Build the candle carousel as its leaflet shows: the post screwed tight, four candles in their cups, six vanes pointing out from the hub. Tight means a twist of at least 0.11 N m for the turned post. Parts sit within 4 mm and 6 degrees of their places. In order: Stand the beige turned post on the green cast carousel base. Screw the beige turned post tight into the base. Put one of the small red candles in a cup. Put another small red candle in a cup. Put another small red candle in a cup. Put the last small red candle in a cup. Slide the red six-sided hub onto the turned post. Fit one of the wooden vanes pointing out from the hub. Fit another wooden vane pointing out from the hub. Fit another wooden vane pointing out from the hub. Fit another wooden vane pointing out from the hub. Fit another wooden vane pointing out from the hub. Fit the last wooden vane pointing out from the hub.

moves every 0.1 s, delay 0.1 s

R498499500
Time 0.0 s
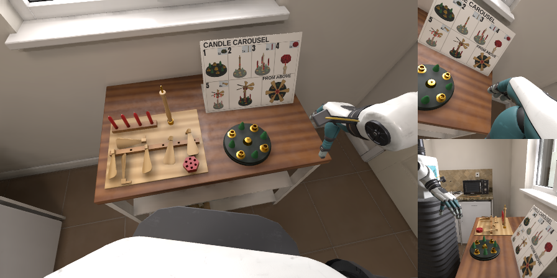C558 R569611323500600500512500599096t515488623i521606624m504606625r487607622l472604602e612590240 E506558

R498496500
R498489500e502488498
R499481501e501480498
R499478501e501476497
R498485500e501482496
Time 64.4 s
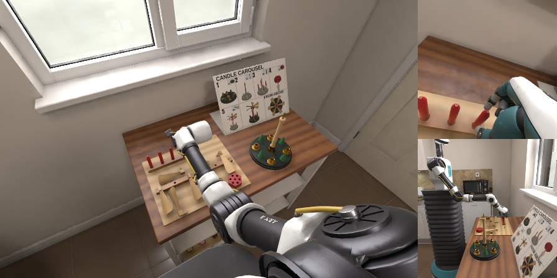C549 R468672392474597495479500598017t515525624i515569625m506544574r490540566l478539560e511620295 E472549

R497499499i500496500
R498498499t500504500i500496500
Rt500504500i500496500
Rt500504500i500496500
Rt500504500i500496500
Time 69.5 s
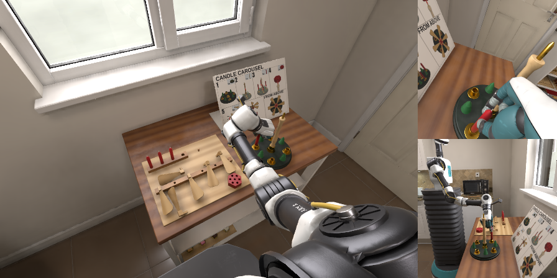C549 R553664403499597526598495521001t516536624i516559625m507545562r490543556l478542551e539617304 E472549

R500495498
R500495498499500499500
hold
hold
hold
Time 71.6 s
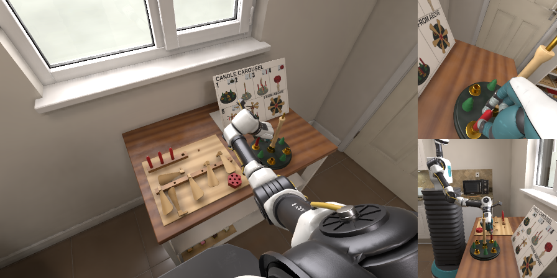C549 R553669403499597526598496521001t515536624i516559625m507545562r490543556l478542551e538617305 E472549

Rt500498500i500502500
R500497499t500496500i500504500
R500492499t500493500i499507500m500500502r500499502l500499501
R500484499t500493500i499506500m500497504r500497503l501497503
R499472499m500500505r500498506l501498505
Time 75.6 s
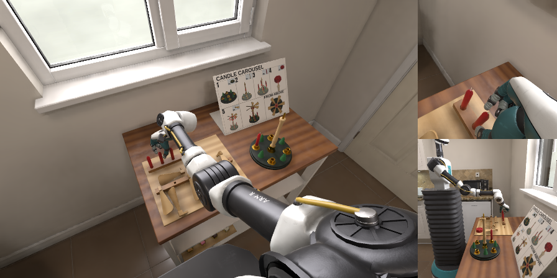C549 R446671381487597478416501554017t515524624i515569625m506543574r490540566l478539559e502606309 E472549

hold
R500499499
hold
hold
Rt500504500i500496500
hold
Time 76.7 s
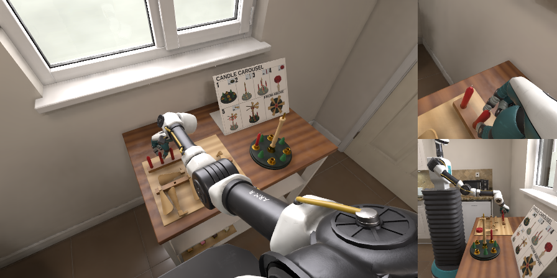C549 R446672381487597478416501554008t515531624i516563625m506543574r490540566l478539559e501605309 E472549

Rt500503500i500495500
Rt500503500i501495500
Rt500499500i500499500
Rt500505499i501495498m500500499r500500499
Rt500510497i501490496m500500497r500500497l501500497
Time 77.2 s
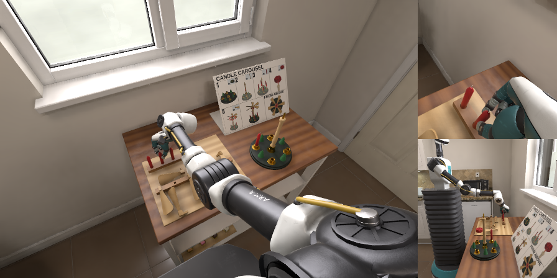C549 R446672381487597478416501554004t515532624i516559626m506543574r490540566l478539559e501605309 E472549

Rt501513496i502488496
Rm500500497r500500497
R500494499t502513496m500500497r500500497l501500498
R500486498m500500497l501500498
R501480498m500500497r500500497l500500498
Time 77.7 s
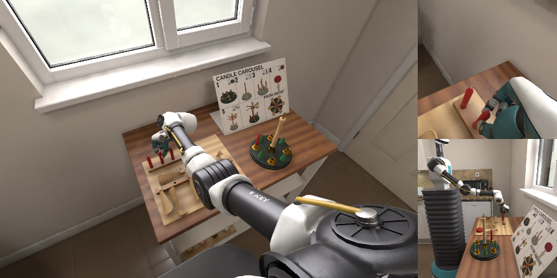C549 R446671381487597478416501554002t515534624i516558625m506544570r490540561l479539556e501605309 E472549

R500479498
R500483499m500500497r500501497l500500498
hold
Rm500500497r500501498l500501498
hold
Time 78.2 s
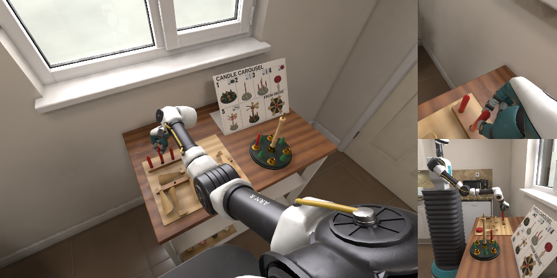C549 R446664381487597478416501554002t515534624i516558625m506544566r490540558l479540553e502607307 E472549

hold
R502494504501503501500m500501498r500501499l500501499
R505491511503507503500
R512488521506513505500
R521487528508518507500t503512497r499502499
R537491530507518505500
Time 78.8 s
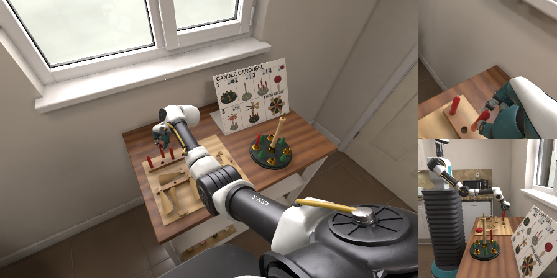C549 R448662386481597483422495562002t515534624i516558625m506545563r490542556l478541551e505609307 E472549

R551497528504516502500
R558502526503515500500
R559503524503515500500
R559500522503514499500
R559496520503513499500
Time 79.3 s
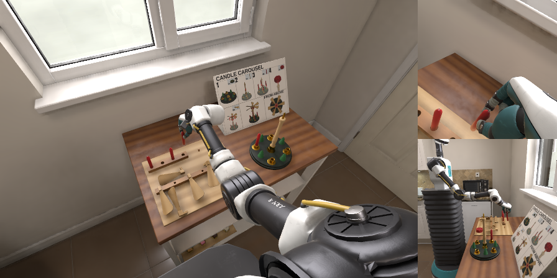C549 R473661402474597498443486581002t516534624i516558625m506545563r490543556l478541551e520614307 E472549

R560493517504512499500
R561491517505512500500
R561488516505512500500
R562484515505512500500
R559478513505511500500
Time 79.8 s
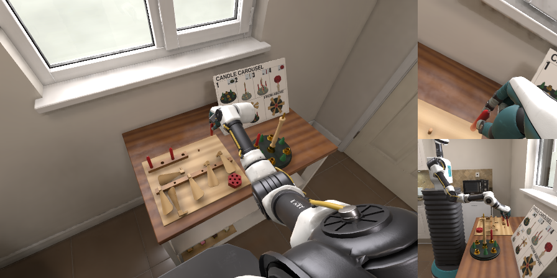C549 R505658412476596511463481591002t516534624i516558625m506545563r490543556l478541551e539616307 E472549

R558474512506511499500
R557471510507510499500
R556469509507509500500
R555468507507508500500
R555470505506508499500
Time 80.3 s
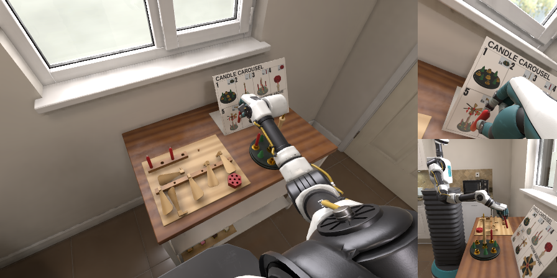C549 R536646419480595525480471594002t516534624i516558625m506545563r490543556l478541551e560611305 E472549

R556478500502510499500
R557486497499511499500
R558488495498512498500
R558490492498512499500
R547506482494512502500
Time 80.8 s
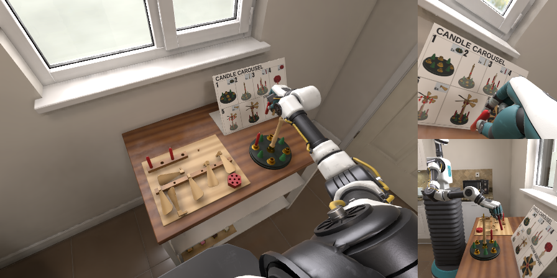C549 R565636420486594531496468595002t516534624i516558625m506545563r490543556l478541551e580601302 E472549

R534526472489512506500
R523541466487512509500
R519546465486512509500
R516542468487510508500
R514534472490509507500
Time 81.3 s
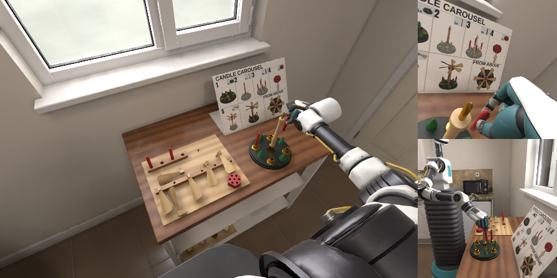C549 R583650406481597517520486597002t516534624i516558625m506545563r490543556l478541551e591596294 E472549

R512523478493507505500
R508513485495504502500
R503504492497502501500
R500501496
hold
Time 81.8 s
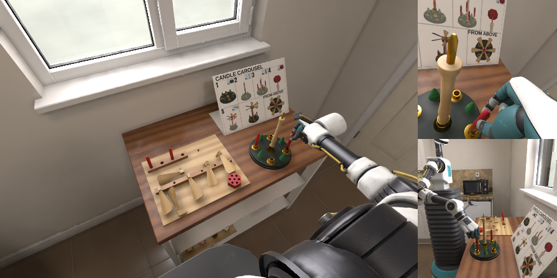C549 R588662396475596508531500595002t516534624i516558625m506545563r490543556l478541551e593596290 E472549

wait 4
R498498500
hold
hold
hold
R501499498501500499500t501512496
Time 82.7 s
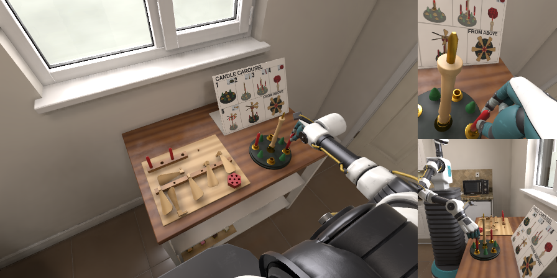C549 R588662396475596508531501595002t516534624i516558625m506545563r490543556l478541551e593596290 E472549

R503500498
R503501498
R501501499
hold
R498499499
